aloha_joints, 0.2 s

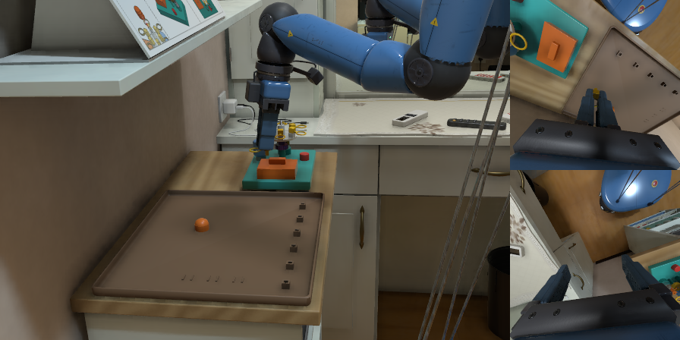R joints 35 -6 118 0 -112 -35, 334 -391 157, 0 0 -100, 0 100 0, 94. L joints -25 7 98 -8 -100 55, 471 71 130, 14 9 -99, -53 85 0, 11. Torso joints 845. Base. Camera 81 1111 481, 35 -87 -34, -93 -35 -5
[-0.429, 0.119, 1.717, -0.141, -1.748, 0.959, 0.11, 0.603, -0.101, 2.059, -0.001, -1.958, -0.604, 1.00, 0.845, 0.000, 0.000, 0.000]

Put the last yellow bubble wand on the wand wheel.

[-0.532, 0.248, 1.565, -0.154, -1.743, 1.123, 0.00, 0.604, -0.101, 2.059, 0.000, -1.958, -0.604, 1.00, 0.845, 0.000, 0.000, 0.000]
